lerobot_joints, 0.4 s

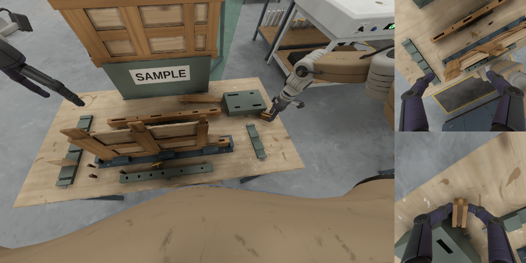R joints 87 41 -123 60 -56 14 -33, 458 -449 29, 0 0 -100, -84 54 0, 22, tips 0 -20 146, 0 19 146. L joints 148 40 -127 108 -74 41 -144, 379 300 361, 2 -10 -99, -43 -90 8, 103, tips 0 60 146, 0 -60 147. Torso joints 515. Base. Camera 103 -9 607, 48 -7 -88, -13 -99 0
{"right_j1.pos": 87.0, "right_j2.pos": 40.6, "right_j3.pos": -123.1, "right_j4.pos": 59.7, "right_j5.pos": -55.8, "right_j6.pos": 14.0, "right_j7.pos": -32.9, "right_grip.pos": 18, "right_thumb_x.pos": 0.0, "right_thumb_y.pos": -19.6, "right_thumb_z.pos": 145.7, "right_index_x.pos": 0.0, "right_index_y.pos": 19.2, "right_index_z.pos": 146.0, "left_j1.pos": 147.6, "left_j2.pos": 40.2, "left_j3.pos": -127.4, "left_j4.pos": 108.2, "left_j5.pos": -73.7, "left_j6.pos": 40.5, "left_j7.pos": -143.7, "left_grip.pos": 82, "left_thumb_x.pos": 0.0, "left_thumb_y.pos": 60.2, "left_thumb_z.pos": 145.9, "left_index_x.pos": 0.0, "left_index_y.pos": -59.8, "left_index_z.pos": 147.0, "t1.pos": 515.4, "forward.pos": 0.0, "left.pos": 0.0, "turn_left.pos": 0.0}

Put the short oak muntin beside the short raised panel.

{"right_j1.pos": 91.1, "right_j2.pos": 42.9, "right_j3.pos": -121.7, "right_j4.pos": 68.1, "right_j5.pos": -59.5, "right_j6.pos": 10.6, "right_j7.pos": -30.1, "right_grip.pos": 5, "right_thumb_x.pos": 0.0, "right_thumb_y.pos": 6.6, "right_thumb_z.pos": 132.2, "right_index_x.pos": 0.0, "right_index_y.pos": -18.9, "right_index_z.pos": 124.8, "left_j1.pos": 147.7, "left_j2.pos": 40.3, "left_j3.pos": -127.3, "left_j4.pos": 108.3, "left_j5.pos": -73.7, "left_j6.pos": 40.5, "left_j7.pos": -143.7, "left_grip.pos": 82, "left_thumb_x.pos": 0.0, "left_thumb_y.pos": 60.1, "left_thumb_z.pos": 146.0, "left_index_x.pos": 0.0, "left_index_y.pos": -60.0, "left_index_z.pos": 147.0, "t1.pos": 515.4, "forward.pos": -0.1, "left.pos": -0.1, "turn_left.pos": 0.0}
